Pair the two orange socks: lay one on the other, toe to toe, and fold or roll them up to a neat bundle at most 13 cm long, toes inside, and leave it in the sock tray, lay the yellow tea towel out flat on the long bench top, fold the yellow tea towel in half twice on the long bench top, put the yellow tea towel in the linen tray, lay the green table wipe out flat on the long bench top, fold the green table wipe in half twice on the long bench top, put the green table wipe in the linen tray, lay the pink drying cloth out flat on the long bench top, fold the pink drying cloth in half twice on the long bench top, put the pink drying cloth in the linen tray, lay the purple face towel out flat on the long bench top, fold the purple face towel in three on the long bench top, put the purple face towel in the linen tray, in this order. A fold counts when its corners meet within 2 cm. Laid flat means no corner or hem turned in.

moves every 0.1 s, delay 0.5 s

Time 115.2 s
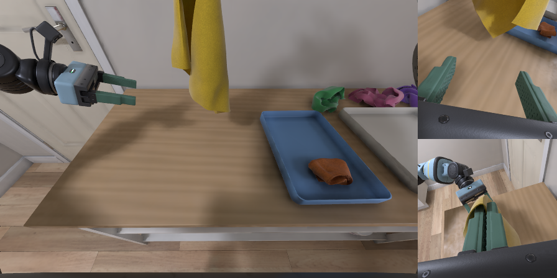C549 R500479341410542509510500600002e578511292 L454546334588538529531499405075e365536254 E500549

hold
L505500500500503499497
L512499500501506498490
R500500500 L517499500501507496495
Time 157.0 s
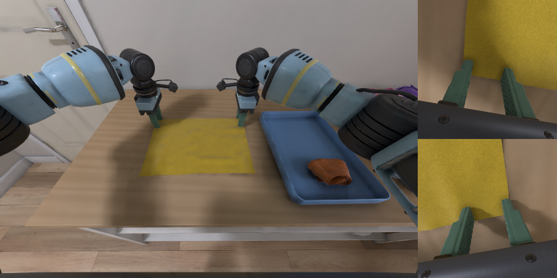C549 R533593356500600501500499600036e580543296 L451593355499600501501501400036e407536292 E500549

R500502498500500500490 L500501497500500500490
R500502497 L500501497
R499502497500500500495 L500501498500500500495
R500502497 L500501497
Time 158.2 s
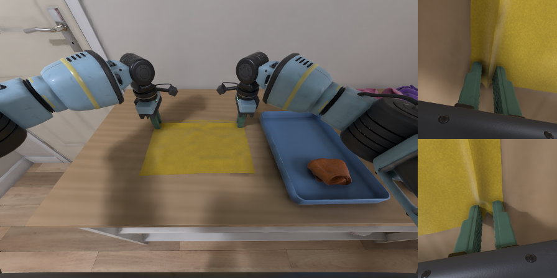C549 R533594354500600502500498600010e582544296 L451594353499600502501502400011e405537291 E500549

R500502497 L500502497
hold
hold
hold
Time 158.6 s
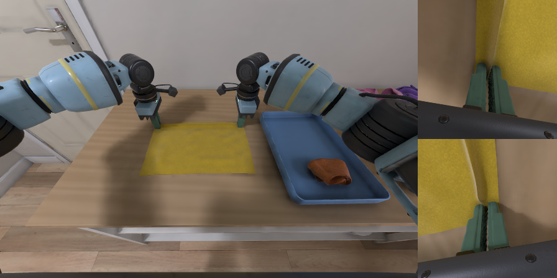C549 R533594353500600502501498600002e583544296 L451594351499600501501501400002e404537291 E500549

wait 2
R500498497501500500500 L499497498501500500500
R500493495502500500500 L499493495503500500500
R500488493504500500500 L500487493505500500500
R500485491505500500500 L501484491506500500500
R501485490506500500500 L501484490505500499500
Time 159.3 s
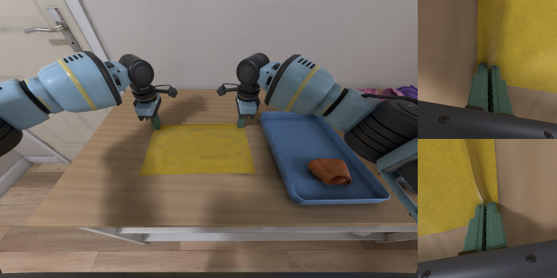C549 R533594353500600502501498600002e584544296 L451594351499600501501501400002e403537291 E500549

R500486489506500500500e514491496 L501485489505500499500
R500487488505500500500 L501486488505500500500
R500487487505500500500 L501486486506500500500
R500488486505500500500 L501488485506500500500
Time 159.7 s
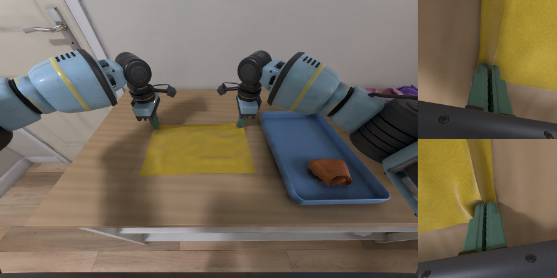C549 R533590350500600506501494600002e588543294 L451591348499600507500507400002e398534288 E500549

R500489485505500500500 L501489485505500500500
R500491484505500500500 L501491485505500500500
R501493484506500500500 L501493484506500500500e489493491
R501494484506500500500 L501495483506500500500
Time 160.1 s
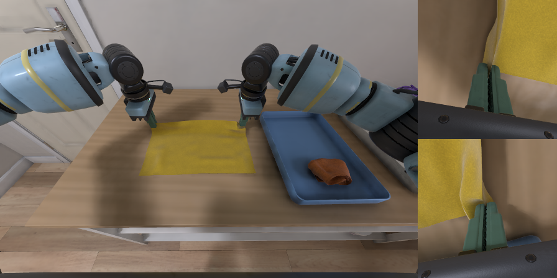C549 R533584345500599515501485599002e595540292 L452584343500599514500514401002e393532285 E500549

R501495483505500500500 L500497482505500500500
R499497483505500500500e509496495 L501498483505500500500
R499500483506500499500 L501499483506500500500
R499502483506499499500 L500501483506500500500
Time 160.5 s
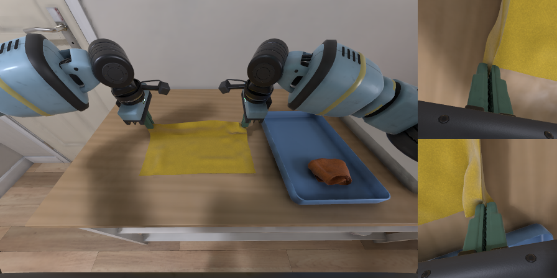C549 R533580338500597523501477597002e600538290 L452580337500597523501523403002e387529281 E500549

R500504483506500500500 L499503483506500500500
R500505484505500500500 L500505483506500500500
R500507484505500500500 L500507483505500500500
R500509485505500500500 L500510484504500500500
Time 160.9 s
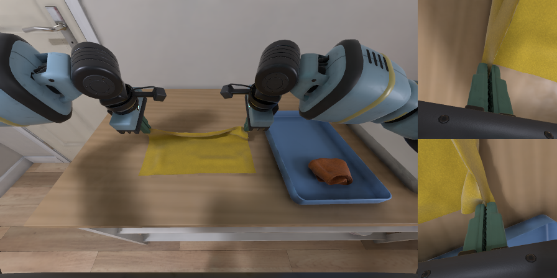C549 R533578331500595532501468595002e604537288 L453578329500595531501531405002e383528277 E500549

R501510485 L500512485503500500500
R501512486502500500500 L501513486502500500500
R500514487 L501513487
R500515488 L501514488
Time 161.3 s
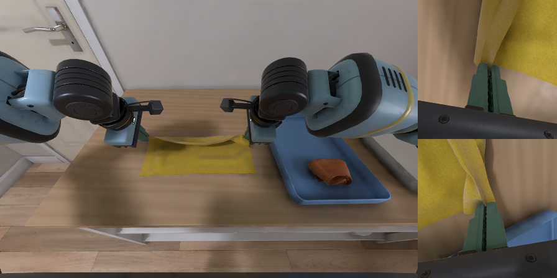C549 R533580323500591541501459591002e607539286 L452580321500591541501541409002e379530274 E500549

R500515489 L501514490
R500512492 L501512492
R500507496e500500500 L501509495e500501500
R500503498
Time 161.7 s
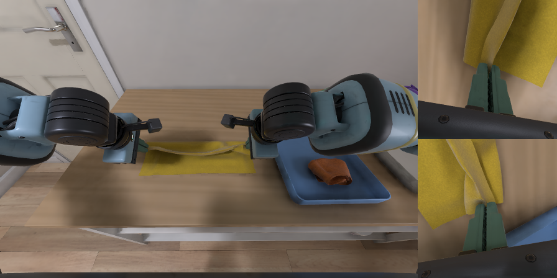C549 R533584317500590544501456590002e608542285 L453585315500590544501544410002e378533272 E500549

hold
L500500500
hold
R500501500499500500514 L500500500500500500514
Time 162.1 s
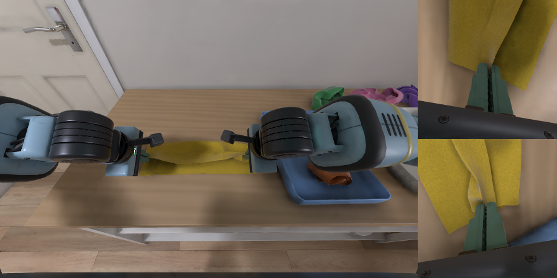C549 R533590313500590544501456590002e609544285 L453590311500590544501544410002e377535272 E500549

R499500498495500500508 L500500498495500500508
R499499496489500500508 L500500496489500500516
R500499495486500500500 L500499494486500500500
R500500494486500500513 L500499493486500500516
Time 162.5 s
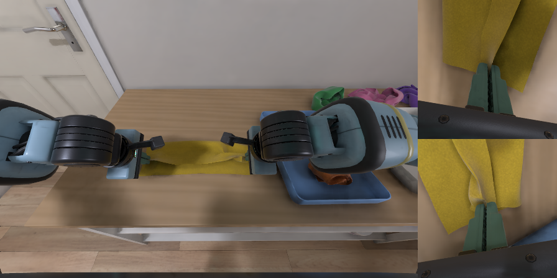C549 R533590313500590544501456590002e609544285 L453591311500590544501544410002e378535272 E500549

R500501492486500500500 L500500492486500500500
R500502491487500500505 L500502492486500500506
R500502490488500500500 L500502492488500500500
R500501491490500500500 L500501491491500500500
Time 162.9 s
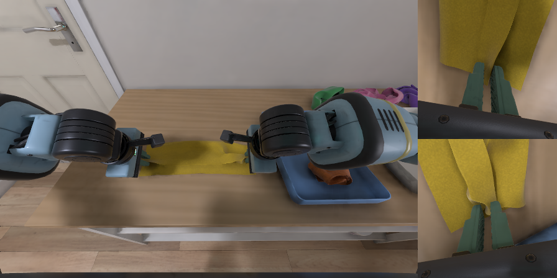C549 R533590311500595531501469595020e608544285 L453591309500595531501531405020e378534273 E500549

R500500495 L500501494495500500500
hold
hold
L500500500
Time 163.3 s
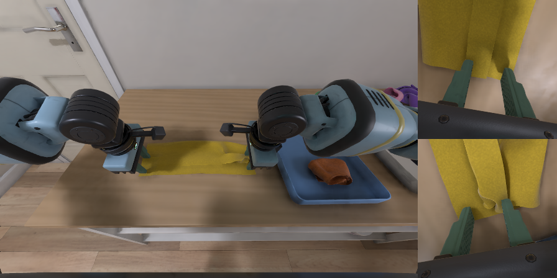C549 R533590308500599514501486599035e607544286 L453591306500599514501514401036e380534275 E500549

R500499500499500500500 L500498500
R500492500 L500492500499500500500
R500485500498500500500 L499485500498500500500
R500480505497500500500 L499479504497500500500e503486501
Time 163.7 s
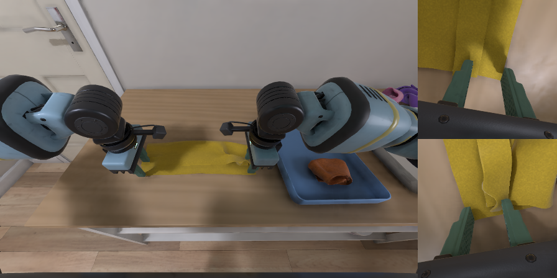C549 R533590306500600508501492600035e607544286 L453591304500600508501508400036e380534275 E500549

R501479511497500500500 L499478511497500500500
R501484519498500500500 L499484520497500500500
R501492526498500500500 L498492527
R501497529e492495505 L498497531499500500500
R502498528 L498499530
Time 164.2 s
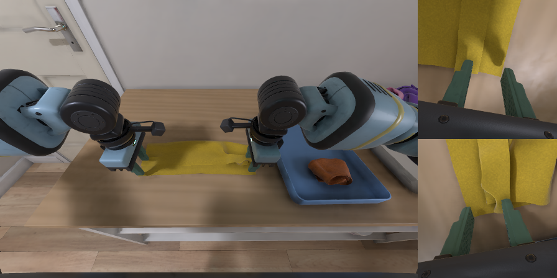C549 R533586307500600505500495600035e606542287 L453587304500600506501506400036e381531275 E500549

R502498522500500500500 L499499524
R501499514 L499499516500500500500
R501500507 L499500507
L499500502
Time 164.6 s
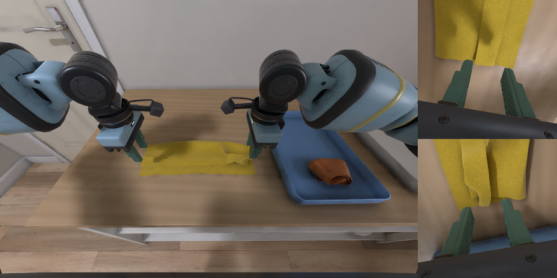C549 R533580317500600502500498600035e603539288 L452580315500600502501502400036e384529278 E500549

hold
L500500500
R500500499
R499500496 L501500497
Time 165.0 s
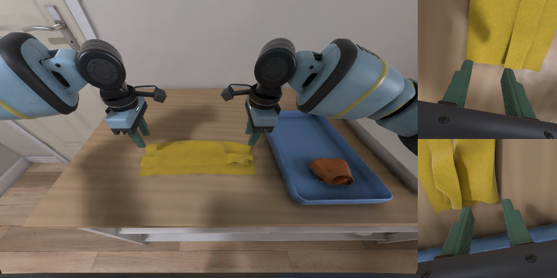C549 R534579324500600501500499600035e601538289 L452580323500600501501501400036e387529280 E500549

R499501491500500500504 L500501493500500500503e497497497
R499502488 L500502489
R498502486 L500503487
R498503485499500500500 L501505487
R498503485499500500505 L500505487500500500505
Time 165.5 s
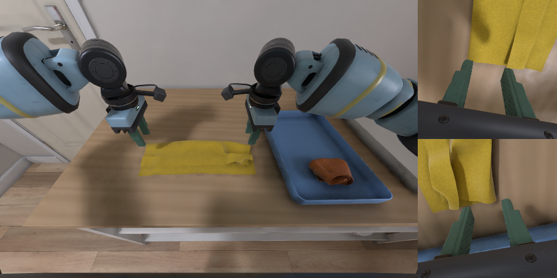C549 R534579324500600502500498600035e601538289 L452580323500600501501501400036e387529280 E500549

R499505485 L500507487
R499507486500500500503 L500509487499500500504
R500510489 L500511490
R500512493 L500513493
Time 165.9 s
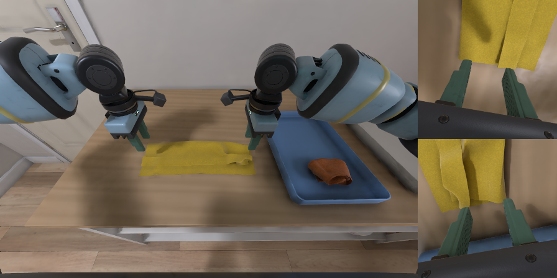C549 R533581319500600502500498600039e602539289 L452582318500600501500501400039e385530279 E500549

R500514497499500500500 L500515497
R500515500 L500515499
R500512501 L500512499
R500507500 L500508499
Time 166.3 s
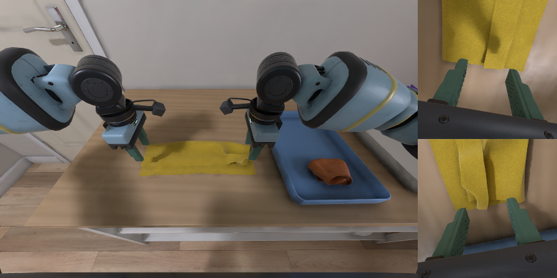C549 R533583312500600501500499600047e604541288 L452585313500600501500501400048e383531277 E500549

R500503500 L500504500
R500502500 Le501497501
Re501498500
hold
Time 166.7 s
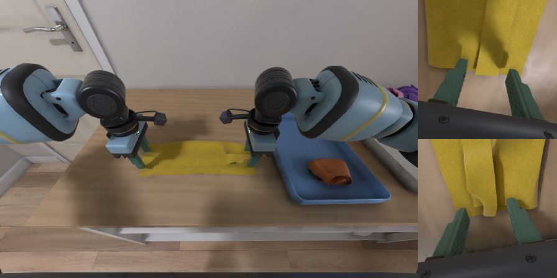C549 R533589311500600500501500600047e604544287 L452591311500600500500500400048e383534277 E500549

R500498500
hold
hold
R500500497 L501500496
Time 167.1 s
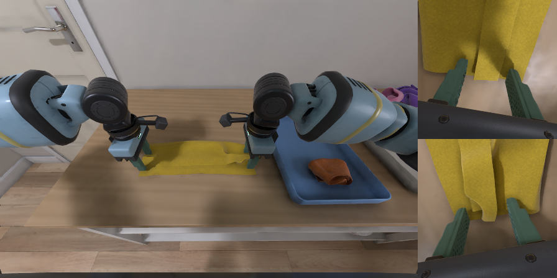C549 R533590311500600500501500600047e604544287 L452592311500600500500500400048e383533277 E500549

R499500494500500500494 L501500493
R499499495 L500500493
R500499497500500500494 L499500494
L499498495
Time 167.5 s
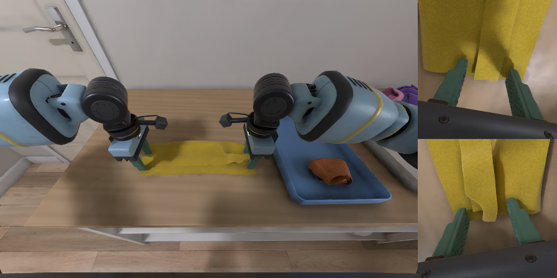C549 R533590311500600500501500600047e605544287 L452592311500600500500500400048e383533277 E500549

R500499499500500500494 L499496496500500500496
R499499499 L499495497
R499498499500500500494 L500495498500500500494
R500497499 L500495498
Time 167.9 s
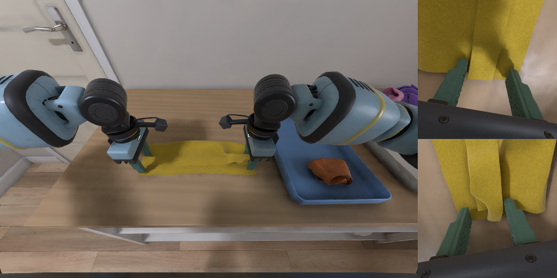C549 R533590309500600500500500600036e605544287 L452592309500600501500501400048e382533276 E500549

R500497499500500500496 L500495497500500500494
R500497498 L500496496
R500498497500500500496 L501497496500500500494
R500498498
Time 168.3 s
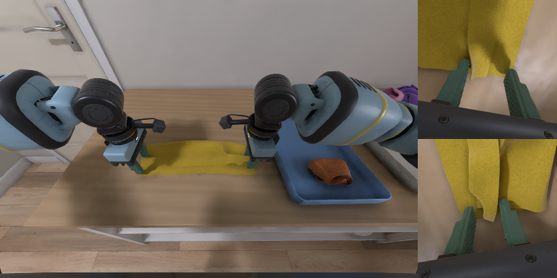C549 R533590309500600500501500600024e605544287 L452590307500600501500501400038e381533276 E500549

R500499499 L500500498
hold
hold
R500500500
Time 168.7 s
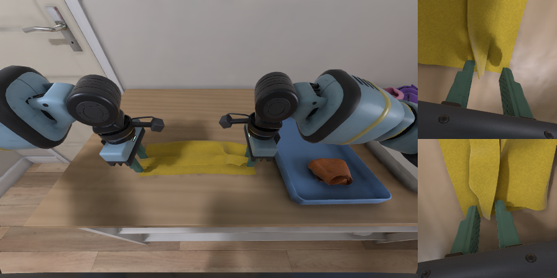C549 R533588308500600500501500600016e605543287 L452589305500600501500501400026e381532275 E500549

hold
L500500500500500500492
R500501499 L500501501
R500503499500500500494 L500503503500500500486
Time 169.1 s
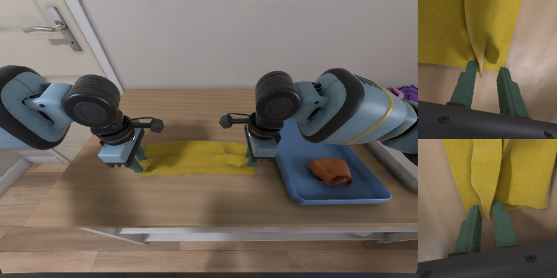C549 R533588308500600500501500600016e605543287 L452589305500600501500501400026e380532275 E500549

R500503500 L500503503
R500502501500500500491 L500501503500500500497
L500500503
R500500501 L500500503
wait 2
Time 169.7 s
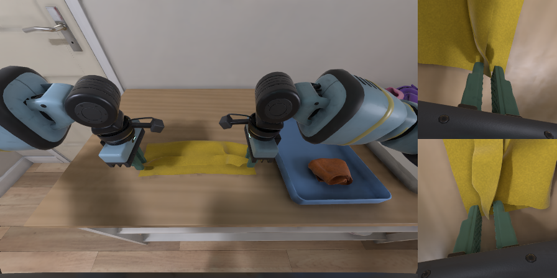C549 R533589307500600500501500600010e605544287 L452590306500600501500501400010e381532275 E500549

R500500500500500500495 L500500500500500500495
hold
L501499501
hold
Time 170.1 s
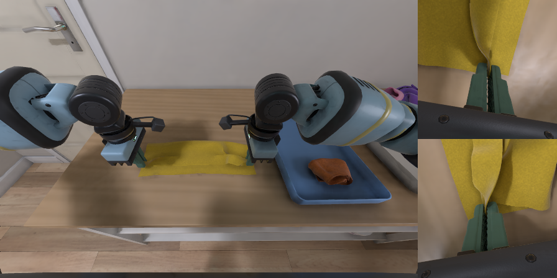C549 R533589308500600500501500600003e605544287 L452590307500600501500501400004e381533276 E500549

hold
hold
R500497501502500500500 L499498500502500500500
R501494501504500500500 L500495501504500500500
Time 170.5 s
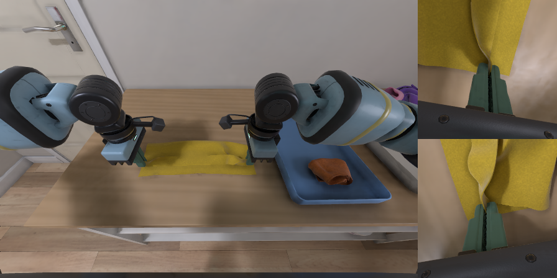C549 R533589308500600500501500600002e605544287 L452590307500600501500501400002e381532276 E500549

R501491501507500500500 L500492501507500500500
R501490501509500500500 L500492501509500500500
R502492501513500500500 L500493499512500500500
R502495500515500500500 L500496498515500500500
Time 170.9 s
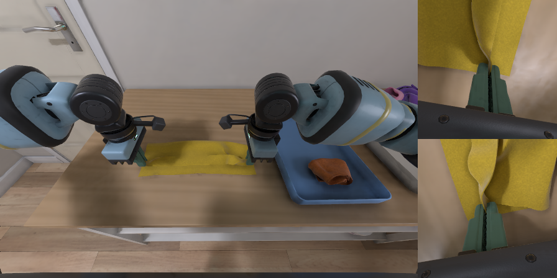C549 R533589308500600501501499600002e605543287 L452589307500600502500502400002e381532275 E500549

R501498497514500500500 L500499496515500500500
R501501496512500500500 L500501494512500500500
R501502496509500500500 L500502494508500500500
R500502497505500500500 L501502496505500500500
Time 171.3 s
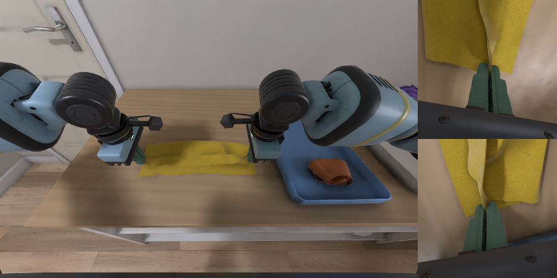C549 R533585308500598518501482598002e607541286 L452586307500598518500518402002e379531273 E500549

hold
hold
hold
hold
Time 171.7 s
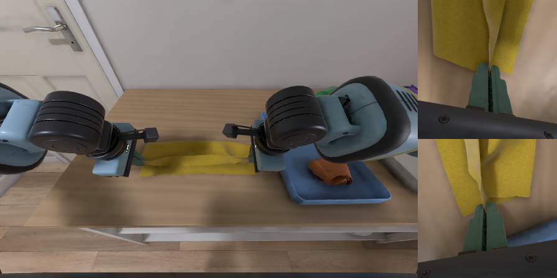C549 R534585307500594533501467594002e609541285 L452586305500595533500533405002e376532271 E500549

hold
R501499498502500500500 L499499500501500500500
R502498497503500500500 L498498499
R502498496504500500500e503495499 L498498498502500500500
R502499495504500500500 L498499497502500500500e498497497
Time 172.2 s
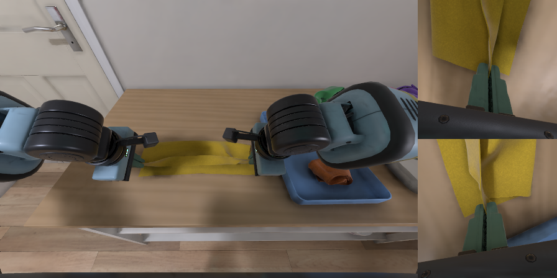C549 R534585307500594534501466594002e609541285 L452586305500594534500534406002e376532271 E500549

R502500495504500500500 L498500497502500500500
R501501495504500500500 L498501497
R500504495503500500500 L499504495
R500506496502500500500 L500504496
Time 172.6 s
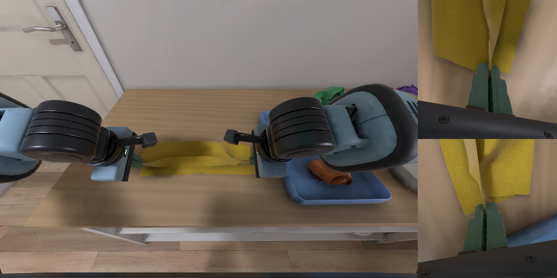C549 R534584305500593538501462593002e610540284 L451585304500593536500536407002e376532270 E500549

R500507497 L500505497
R500508498501500500500 L500506498
R499508499 L500507499
R499507500 L500507500
